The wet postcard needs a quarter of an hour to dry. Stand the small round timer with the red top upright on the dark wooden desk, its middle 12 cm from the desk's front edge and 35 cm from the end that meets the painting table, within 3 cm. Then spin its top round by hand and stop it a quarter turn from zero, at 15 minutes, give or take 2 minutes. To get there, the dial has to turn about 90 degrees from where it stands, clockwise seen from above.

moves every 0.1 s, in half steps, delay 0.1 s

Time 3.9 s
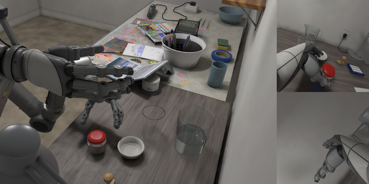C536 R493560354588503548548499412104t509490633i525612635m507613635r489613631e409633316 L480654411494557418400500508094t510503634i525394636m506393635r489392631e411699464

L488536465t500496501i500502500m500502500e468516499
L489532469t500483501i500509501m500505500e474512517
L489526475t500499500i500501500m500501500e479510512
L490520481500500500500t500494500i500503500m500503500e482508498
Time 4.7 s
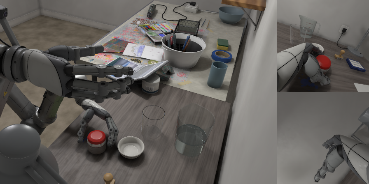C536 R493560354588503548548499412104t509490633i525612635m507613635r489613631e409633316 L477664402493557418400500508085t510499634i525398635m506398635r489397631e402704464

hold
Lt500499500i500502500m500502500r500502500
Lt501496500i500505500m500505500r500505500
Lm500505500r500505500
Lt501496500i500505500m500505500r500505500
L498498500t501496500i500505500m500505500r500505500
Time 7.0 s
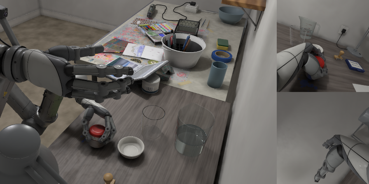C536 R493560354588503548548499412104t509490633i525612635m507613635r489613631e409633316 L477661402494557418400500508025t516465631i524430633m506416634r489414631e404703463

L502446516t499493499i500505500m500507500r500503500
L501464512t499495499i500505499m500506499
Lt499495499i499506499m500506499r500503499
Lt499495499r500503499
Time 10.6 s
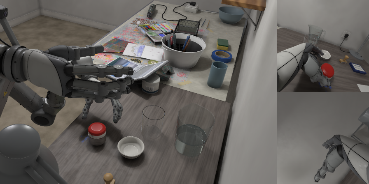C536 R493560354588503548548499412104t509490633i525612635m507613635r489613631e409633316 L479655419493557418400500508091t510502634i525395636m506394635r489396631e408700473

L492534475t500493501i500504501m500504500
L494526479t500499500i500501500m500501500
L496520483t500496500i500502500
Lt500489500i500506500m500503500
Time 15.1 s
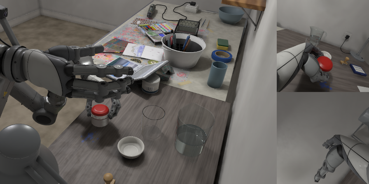C536 R493560354587503548548499413104t509490633i525612635m507613635r489613631e409633316 L480651424496557418400500505056t512487634i525416635m506414635r488418631e411698476

L523524553t500476496e484504518
L517536534500498500500t500476496e476512504
L508544519t500476496e470516499
R496498498 L503540510t500476496
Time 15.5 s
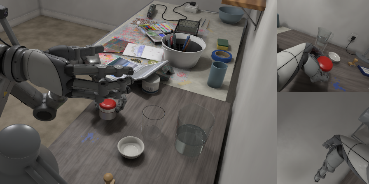C536 R494560354588503548548499412104t509490633i525612635m507613635r489613631e409633316 L485656436497557418400500504056t512487634i525416635m506414636r489418631e407698481

L499530506t500476496
L498518502t500476496
L498510500t500476496
Lt500476496
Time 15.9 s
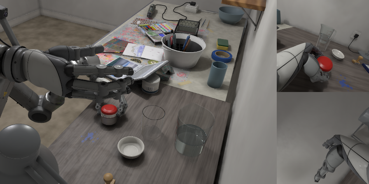C536 R493560354587503548548499412104t509490633i525612635m507613635r489613631e409633316 L486664438497557418400500503056t512487634i525416635m506414636r489418631e402701481

Lt500476496
Lt500476496
Lt500476496
Lt500481498i499510499m500506499
Lt500494500i500503500m500502500r500501500
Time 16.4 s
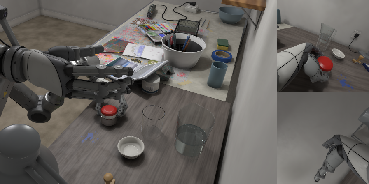C536 R493560354588503548548499412104t509490633i525612635m507613635r489613631e409633316 L486664438497557418400500503056t512487634i525416635m507414636r489418631e402701481

L498496500t500501500i500499500m500499500r500499500
hold
L498494500i500499500m500499500r500499500
Lt500500499i500499500m500499500r500499500
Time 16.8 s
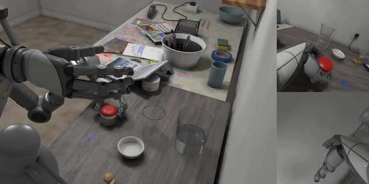C536 R494560354588503548548499412104t509490633i525612635m507613635r489613631e409633316 L486664438497557418400500503060t512489634i525414635m507413636r489416631e402701481

L498494498502500498500t500502500i500497500m500497500r500497500
L496494498506500499500t499506500i500492500m500493500r500491500
L496494498512500499500t499508500i500490500m500491500r500487500
L498492496518500500500t499508500i499489500m500490500r500486500
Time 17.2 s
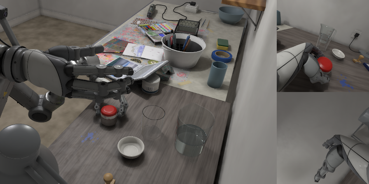C536 R493560354588503548548499412104t509490633i525612635m507613635r489613631e409633316 L486664438498560420400500503069t511494634i525408636m507408636r489410632e403701481

L498490496524500498500t499504500
L496490496528500499500
L497490494532500499500i500499500
L497488492532500499500e539464536
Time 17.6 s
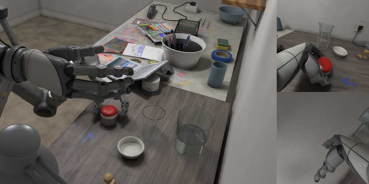C536 R493560354588503548548499412104t509490633i525612635m507613635r489613631e409633316 L486663437498574432400500503083t510499634i525400636m507400636r489398631e408697485

L497488492532500497500e537454552
L497490494534502497500e538444560
L499490494532502499500e538438558
L499490494530500499500e537436552
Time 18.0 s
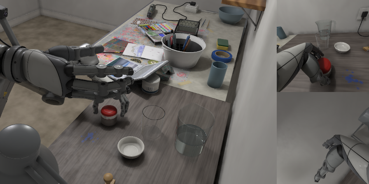C536 R493560354588503548548499412104t509490633i525612635m507613635r489613631e409633316 L486662437499588453400500503083t510499634i525399636m507399636r489398631e416687496

L496490496526500499500e534438544
L496492496520500498500e527450533
L498494496516500500500e522462520
hold
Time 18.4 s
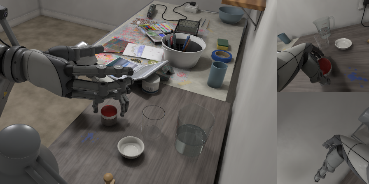C536 R493560354588503548548499412104t509490633i525612635m507613635r489613631e409633316 L486661436500595470400500503083t510499634i525399636m507399636r489398631e423674505

hold
hold
Lt501496500i500503500m500503500r500503500
Lt501494501i500504500m500504500r500504500
Li500504500m500505500r500504500
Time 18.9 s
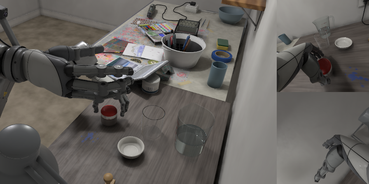C536 R493560354588503548548499412104t509490633i525612635m507613635r489613631e409633316 L486661436499596472400500503080t511497634i525401636m507401636r489400631e424672506

Lt501495500i500504500m500505500r500505500
Lt500498500i500504500m500505500r500505500
Lt500498500i500504500m500505500r500505500
Lt501497500i500504500m500505500r500505500
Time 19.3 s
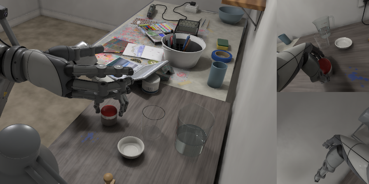C536 R493560354588503548548499412104t509490633i525612635m507613635r489613631e409633316 L486661436499596472400500503069t512492634i525406636m507407636r489406631e424672506

Li500504500m500505500r499505500
Lt501497500i500504500m500505500r499505500
Lt501496500i500504500m500506500r500505500
Lt500501500i500505500m500501500r500505500
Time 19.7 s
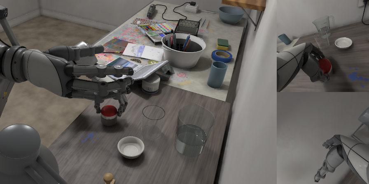C536 R493560354588503548548499412104t509490633i525612635m507613635r489613631e409633316 L486661436499596472400500503060t512489634i525412636m507413636r488413631e424672506

Li500505500r500505500
Li500505500m500500499r500505500
Li500505500r500505500
Lt500492499m500503499r500502500
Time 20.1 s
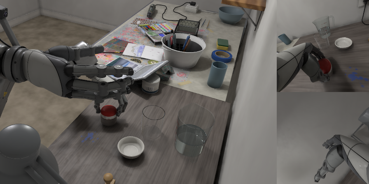C536 R493560354588503548548499412104t509490633i525612635m507613635r489613631e409633316 L486661436499596472400500503059t512490634i525417636m507413635r489419631e424672506

Lt501478498i499510498m500507499
Lt503466494i499516496m500510498
Lt503465493i499519496m500510498e501494506
L498502498t503464492i498521495m500513497r500501500e499490514
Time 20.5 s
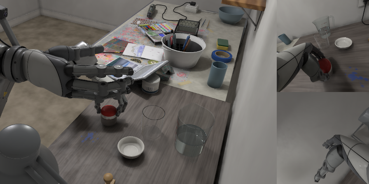C536 R493560354588503548548499412104t509490633i525612635m507613635r489613631e409633316 L486661436499596472400500503054t512487634i525418635m507414635r489420631e424672506

L498504500502504498500t503465492i498522495r500503500e496486520
L496506500500510500500t503465492m499514497e494484523
L498506500500518500500t503465492r500505499e492488523
L498506500500528500500t502465492r500506499
